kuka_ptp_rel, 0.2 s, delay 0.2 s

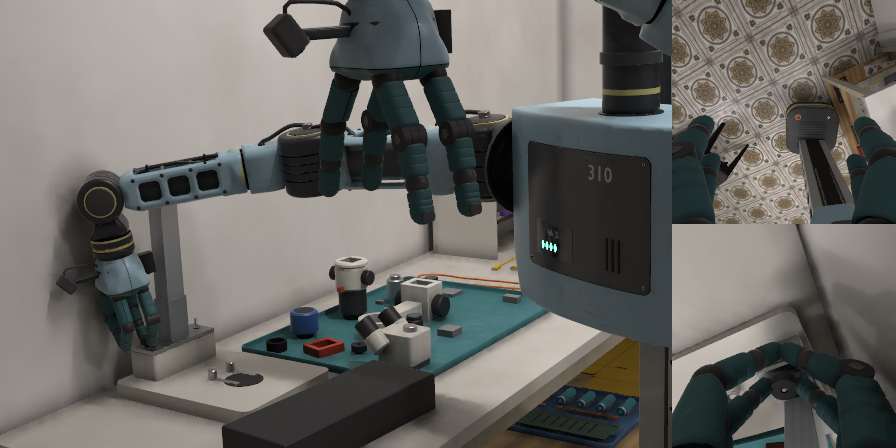R joints 84 67 -92 47 90 -90 66, 445 -616 84, -14 -1 -99, 5 -100 0, 0, tips 18 -8 127, 19 4 126, -19 17 131, -19 -17 131. L joints 132 34 -103 66 -62 115 -56, 495 236 430, 0 0 -100, 0 -100 0, 112, tips 19 66 131, 19 -66 131, -19 -66 131, -19 66 131. Torso joints 625. Base. Camera 887 901 567, -45 -87 -20, -88 47 -5

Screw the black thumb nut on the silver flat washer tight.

R: PTP_REL {A1 0.10, A2 -0.10, A3 -0.16, A4 0.40, A5 -0.48, A6 -0.21, A7 -1.40}
R: GRIP(17.1)
R: SET_thumb({thumb_x 0.0, thumb_y -13.8, thumb_z 4.1})
R: SET_index({index_x 0.0, index_y 18.6, index_z 6.1})
R: SET_middle({middle_x 0.0, middle_y 19.1, middle_z 6.5})
R: SET_ring({ring_x 0.0, ring_y -20.6, ring_z 7.5})
